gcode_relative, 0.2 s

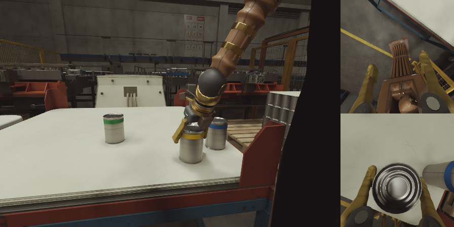R 389 -531 102, 40 -25 -88, -52 -85 0, 94. L 429 -46 376, 0 0 -100, 0 -100 0, 100. Camera 148 -76 308, 57 -79 -24, -81 -59 1

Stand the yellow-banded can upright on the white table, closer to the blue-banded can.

T1 G91 G1 X0.0 Y0.0 Z0.0 A-0.2 B0.2 C0.1 S84.4
